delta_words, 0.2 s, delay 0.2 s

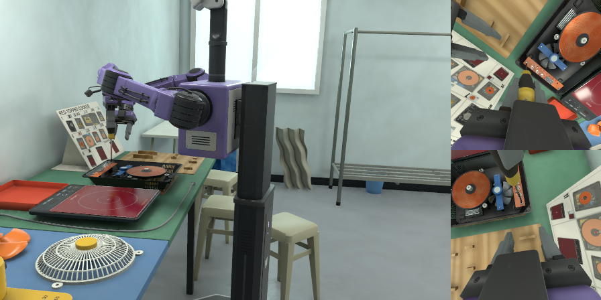R -467 369 1842, -7 82 -57, -99 0 11, 54. L -476 293 1724, -1 100 0, 38 0 -92, 29. Base. Camera 510, 1 22 98, 100 -4 0

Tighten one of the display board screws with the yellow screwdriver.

R left 1 down 1 away 1 tipaway 0 L right 2 down 4 away 3 cw 61 tipright 1 close 29 B500500500
